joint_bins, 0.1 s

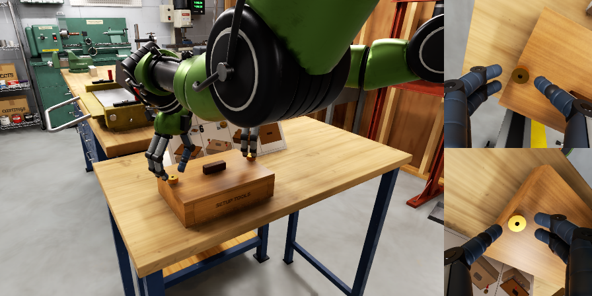R joints -21 20 69 -31 -80 -104, 577 -74 104, -9 11 -99, -60 79 14, 41, tips 0 -29 145, 12 29 146, -12 29 146. L joints -4 21 68 31 -80 104, 599 153 106, -4 14 -99, 23 -96 -14, 41, tips 0 30 145, 12 -29 147, -12 -29 146. Torso joints 841. Base. Camera 59 416 427, 73 -55 -41, -60 -80 0

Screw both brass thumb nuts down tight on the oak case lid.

131 125 130 146 147 83 83 128 128 128 128 128 128 128 128 128 126 125 130 111 146 173 84 128 128 128 128 128 128 128 128 128 128 128 128 128
